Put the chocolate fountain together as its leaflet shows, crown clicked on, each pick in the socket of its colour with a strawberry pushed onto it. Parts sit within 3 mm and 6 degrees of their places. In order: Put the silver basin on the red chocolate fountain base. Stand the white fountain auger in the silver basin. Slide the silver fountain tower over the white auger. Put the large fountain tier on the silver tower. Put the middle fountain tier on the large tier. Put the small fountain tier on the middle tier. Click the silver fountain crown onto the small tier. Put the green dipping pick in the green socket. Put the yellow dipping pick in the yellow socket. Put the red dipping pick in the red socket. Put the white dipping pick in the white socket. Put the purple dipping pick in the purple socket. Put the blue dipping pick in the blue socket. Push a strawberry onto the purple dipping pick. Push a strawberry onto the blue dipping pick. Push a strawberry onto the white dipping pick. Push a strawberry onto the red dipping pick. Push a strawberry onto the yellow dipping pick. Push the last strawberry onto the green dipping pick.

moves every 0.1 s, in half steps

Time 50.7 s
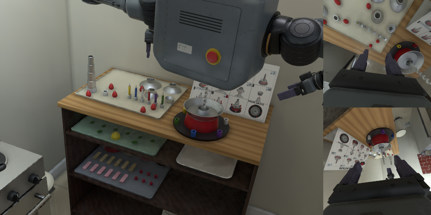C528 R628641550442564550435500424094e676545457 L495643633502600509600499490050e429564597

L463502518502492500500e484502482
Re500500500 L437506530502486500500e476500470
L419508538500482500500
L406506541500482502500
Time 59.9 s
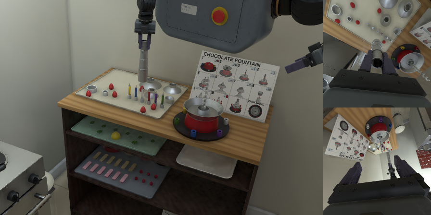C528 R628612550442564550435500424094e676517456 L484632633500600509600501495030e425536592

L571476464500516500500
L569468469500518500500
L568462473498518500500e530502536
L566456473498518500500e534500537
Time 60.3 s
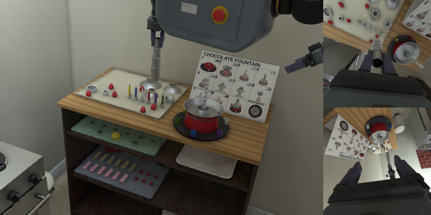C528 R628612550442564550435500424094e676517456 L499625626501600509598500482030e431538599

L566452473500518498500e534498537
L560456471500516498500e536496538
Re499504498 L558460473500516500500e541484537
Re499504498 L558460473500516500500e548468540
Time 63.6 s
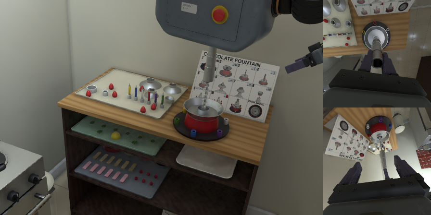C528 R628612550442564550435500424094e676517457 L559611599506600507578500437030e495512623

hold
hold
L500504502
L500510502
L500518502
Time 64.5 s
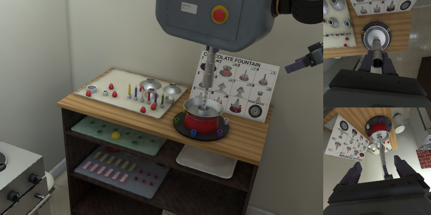C528 R628612550442564550435500424094e676517457 L558620600506600507578500437030e497517625

L500546500
L500544500
L500542502
L500542502
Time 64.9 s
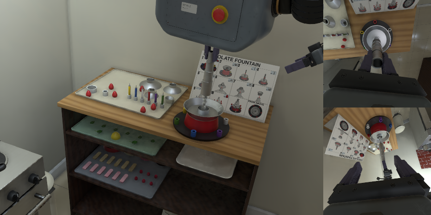C528 R628612550442564550435500424094e676517457 L558630600506600507578500437030e499523626

L500542502
L500542502
L498542501
L498538500
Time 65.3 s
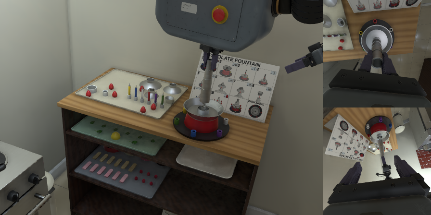C528 R628612550442564550435500424094e676517457 L558639600506600507578500437030e501530626

L500530500e515514499
L502520500
L500514500
hold
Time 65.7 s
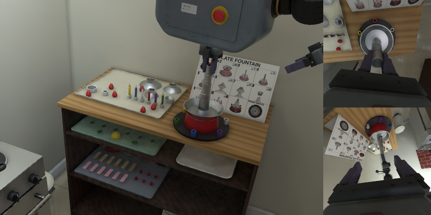C528 R628612550442564550435500424094e676517456 L558645600506600507578500437030e503533626

hold
L500498502
hold
hold
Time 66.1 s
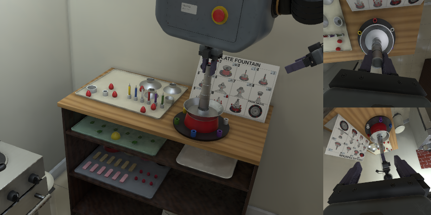C528 R628612550442564550435500424094e676517456 L558646600506600507578500437030e502533626

L502502500
L502504500
L502504499
L502504499
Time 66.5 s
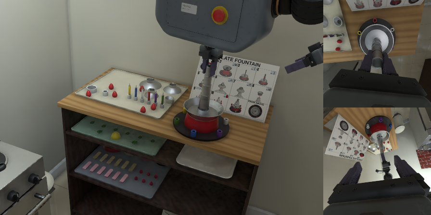C528 R628612550442564550435500424094e676517456 L558646600506600507578500437030e503534626

L502504499
L500504500
L500504500
hold
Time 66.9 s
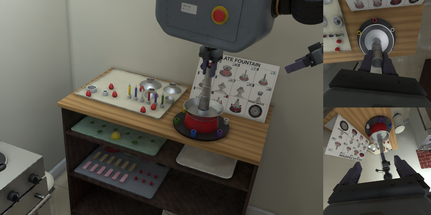C528 R628612550442564550435500424094e676517456 L559648600506600507578500437030e504534626

hold
L500498500
hold
L500502500
L500506500
L500508500
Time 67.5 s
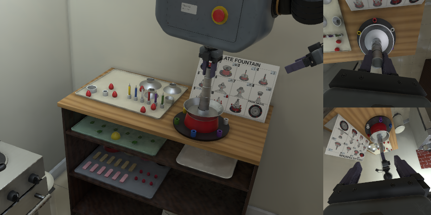C528 R628612550442564550435500424094e676517456 L559648600506600507578500437030e504535626

L500510500e496516499
L500512500e492526498
L500512500e492522500
L498512501e496514499
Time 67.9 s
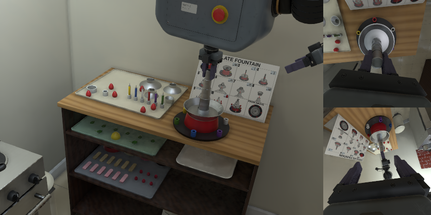C528 R628612550442564550435500424094e676517457 L559651600506600507578500437030e503539626

L498510500e498512500
Re500498502 L500508500
L502506500
hold
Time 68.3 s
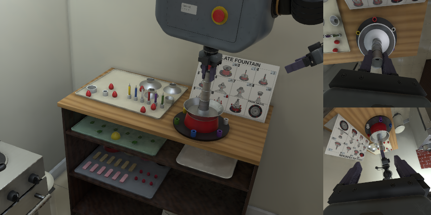C528 R628612550442564550435501424094e676516457 L559653600506600507578500437030e503541626

L500502500
hold
hold
L498500500
L498502500
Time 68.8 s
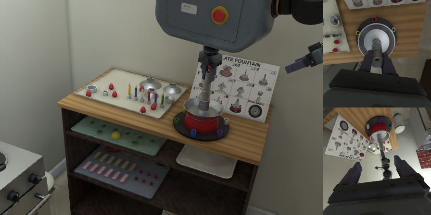C528 R628612550442564550435500424094e676517457 L559654600506600507578500437030e503541626

L498504500
L498506500
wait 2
L498502500500500502540
L498500500
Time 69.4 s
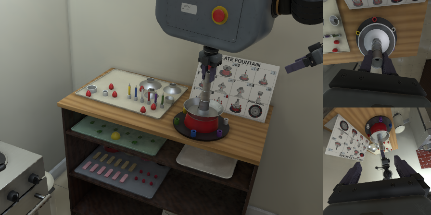C528 R628612550442564550435500424094e676517457 L559654600506600507578500437030e503541626

L498498500
L498498500500500500500
hold
hold
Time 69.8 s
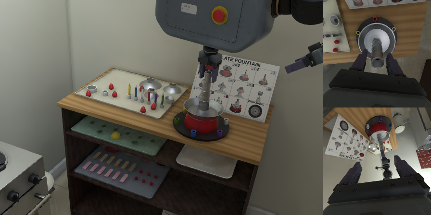C528 R628612550442564550435500424094e676517457 L558653600506600507578500437062e503541626

hold
hold
L502488500
L502474500
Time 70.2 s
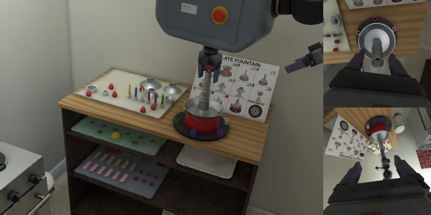C528 R628612550442564550435500424094e676517457 L558652600505600507578500437070e503540626

L500460502
L499450504
L492438515504496499500
L481436528507492496500
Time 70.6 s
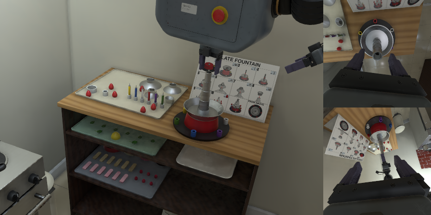C528 R628612550442564550435500424094e676517457 L558643601506600507578500438070e499534626

L466454547512486495500
L456478561514482493500
L452494569516480492500e425494494
Re500500500 L450500572516480492500e426496490
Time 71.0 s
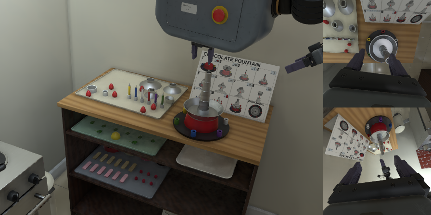C528 R628612550442564550435500424094e676516457 L549635614510598519586502449070e484530626

L450502572516480492500e419512485
L444502571516480492500e410528480
L445500573518480492500
L447504576518480492500
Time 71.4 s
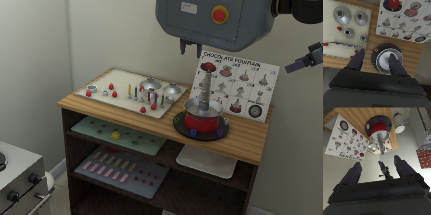C528 R628612550442564550435500424094e676516457 L539635628512594531592501461070e466533622

L449508576518480494500
L449510576517480496500
L451514575517482496500e456520477
L452514573517482498500e465520481
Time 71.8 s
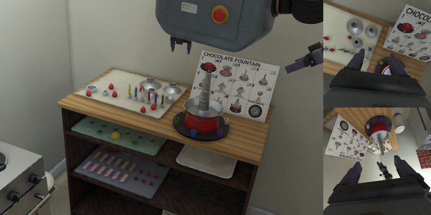C528 R628612550442564550435500424094e676516457 L526637647509588547597502477070e455537617

L453516573516480500500
L457514576516480500500
L457514576516482500500
L455516576516482500500
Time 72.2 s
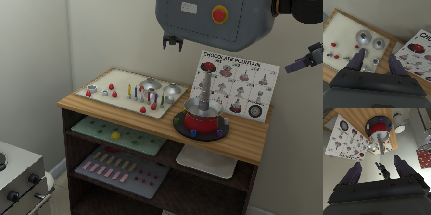C528 R628612550442564550435500424094e676516457 L516641663502582558600504492070e452539615

L455516574517480498500
L455516574519480498500
L455518574518482500500
L457520574516482500500
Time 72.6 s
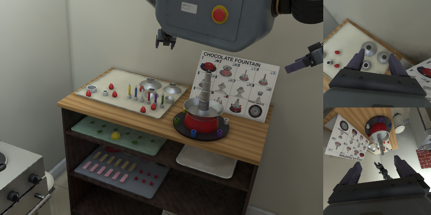C528 R628612550442564550435500424094e676516457 L507644678494574567600503506070e453543616

L456518572516480500500
L456514570516480500500
L463510561515484499500
L469510550513488499500
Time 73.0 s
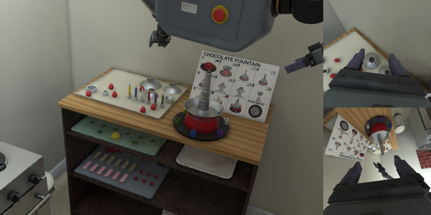C528 R628612550442564550435500424094e676516457 L497648695483565574598502522070e458547618

L475508537508490500500
L484504525506492499500
L492502515
hold
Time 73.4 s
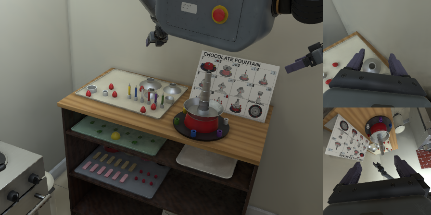C528 R628612550442564550435500424094e676516457 L493649701479561576596500527070e461549619

hold
hold
hold
hold
R500506500e500508498 L500506500e500506500
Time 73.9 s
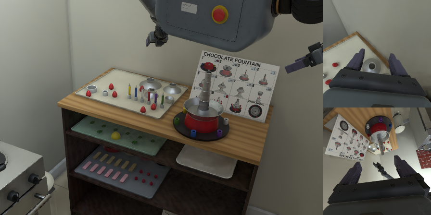C528 R628612550442564550435500424094e676516457 L493649701479561576596500527070e461549619

R500516500e500520498 L500516500e500518500
R500528500e500530498 L500530498e500530500
R500538500e500536502 L500540500e502538500
R500548500e501542506 L500548500e504544501
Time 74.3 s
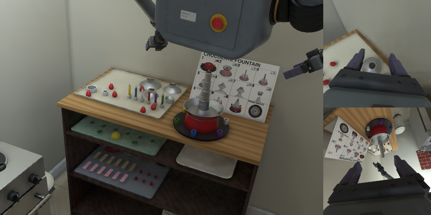C528 R628618550442564550435500424094e676522457 L493656701479561576596500527070e461555619

R500550500e501544506 L500548500e504546501
R500548500e501546502 L500546500e502544500
R500540500e500542498 L500540500e500540500
R500538500e500538498 L500538500e500538500
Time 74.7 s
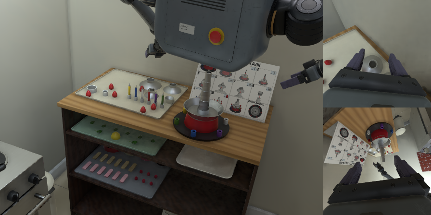C528 R628628550442564550435500424094e677532458 L493666701479561576596500527070e462565619

R500536500e500536500 L500538500e500538500
R500536500e500536500 L498536500e498536500
R500534500e499536498 L500534500e498536500
R500540500e500540500 L500540500e500540500
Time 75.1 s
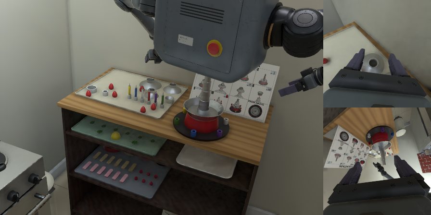C528 R628638550442564550435500424094e677540458 L493675701479561576596500527070e462573619

R500540500e500540500 L500540500e500540500
R500540500e500540500 L500540500e500540500
R500538500e500540498 L500538500e500540500
R500536500e500536498 L500536500e500538500
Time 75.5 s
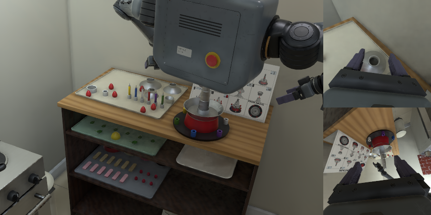C528 R628646550442564550435500424094e677549458 L493684701479561576596500527070e462582619

R502538500e500536500 L500536500e500536500
R500540500e500538500 L500538500e500538500
R500536500e499538498 L500536500e498538500
R500526500e498536491 L500528500e494534499
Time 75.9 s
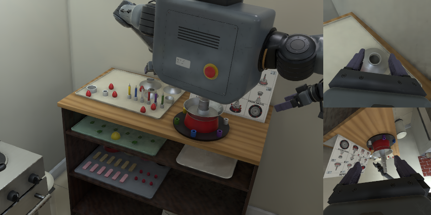C528 R628654550442564550435500424094e677557458 L493692701479561576596500527070e462590619

R500516500e498524491 L500516500e494522499
hold
hold
hold
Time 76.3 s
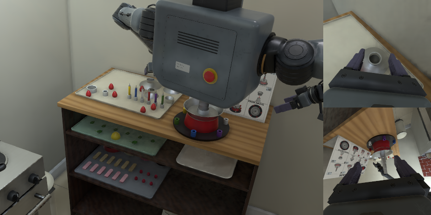C528 R628655550442564550435500424094e676560456 L493693702479561576596500527070e461593619

hold
hold
L500508502
L497514505
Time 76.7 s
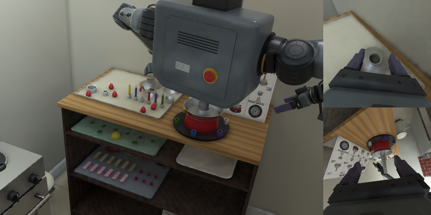C528 R628656550442564550435500424094e676560456 L493694702479561576596500527070e461593619

L496520509
L495524513
L492530515
L495534513
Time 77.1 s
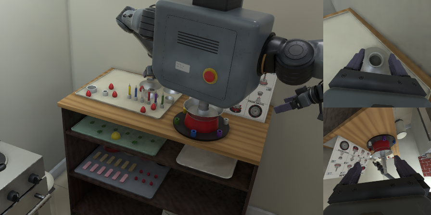C528 R628656550442564550435500424094e676560456 L491700705479561576596500527070e465596620

L496534509
L499530504
L498522500
L500514500
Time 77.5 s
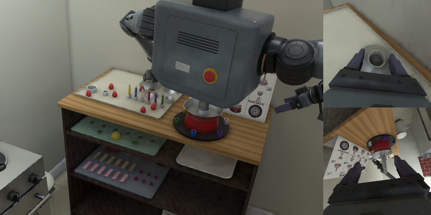C528 R628656550442564550435500424094e676560457 L491705706479561576596500527070e469601620

L500506500
hold
hold
hold
L500500500500500502460
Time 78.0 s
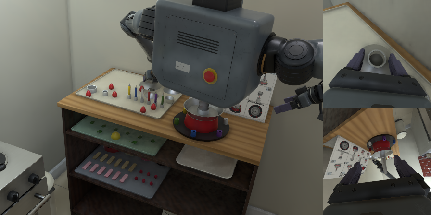C528 R628656550442564550435500424094e676560457 L491706706479561576596500527070e469601620

L500500500500500502460
L500500500500500500460
hold
L500500500500500500460
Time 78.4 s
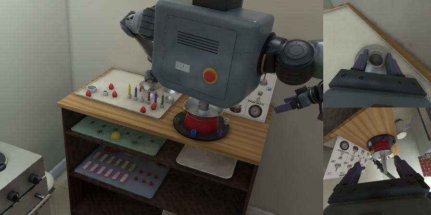C528 R628656550442564550435500424094e676560456 L491706706478561576596500527051e469601620

L500502500500500500490
L500502500500500500490
L500500500500500500490
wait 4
R500496500 L500498500
R500488500e500488500 L500490500e504488501
R500478500e501476502 L500478500e504474501
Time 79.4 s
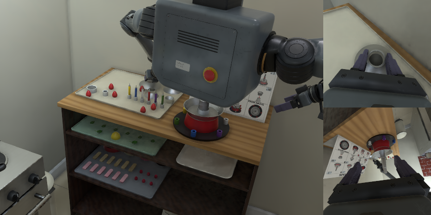C528 R628654550442564550435500424094e676559456 L491704705478561576596500527051e469600620

R500468500e501464502 L500466502e502464500
R500458500e500458500 L500456500e498458500
R500448500e499454496 L500446500e494450501
R500448500e498454493 L500446500e494450501
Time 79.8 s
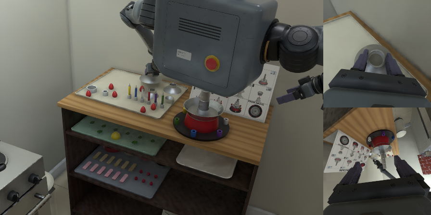C528 R628643550442564550435501424094e676550456 L491694706479561576596500527051e469591620

R500454500e499458498 L500454500e496456499
R500458500e500460500 L498460500e500460500
R500460500e500460500 L500460500e502460500
R500462500e501460502 L500460500e502460500
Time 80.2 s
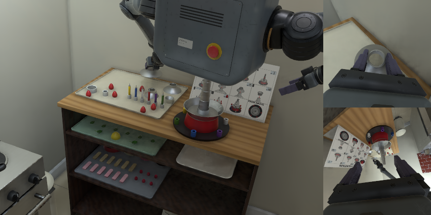C528 R628634550442564550435500424094e676541455 L491684705479561576596500527051e468581620

R500458500e500458502 L500456500e500458500
R500456500e500456500 L500456500e500458500
R500458500e500458502 L500458502e502458500
R500458500e500458500 L500458500e500458500
